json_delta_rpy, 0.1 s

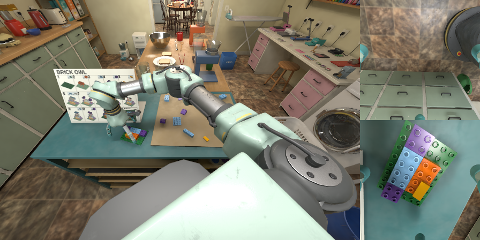R 536 9 924, 0 0 -100, -66 75 0, 142, tips 0 -80 147, 70 40 147, -69 40 147. L 359 429 1095, 0 0 -100, 0 -100 0, 142, tips 0 82 147, 71 -41 147, -71 -41 147. Base. Head -32 50. Camera 91 -38 1438, 54 -34 -77, -53 -85 0

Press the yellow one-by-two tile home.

{"right": {"position": {"x": -0.5, "y": -0.9, "z": -1.0}, "grip": 0.96, "thumb": {"thumb_x": 0.0, "thumb_y": 1.1, "thumb_z": 0.6}, "middle": {"middle_x": 0.2, "middle_y": -0.7, "middle_z": 1.0}}}
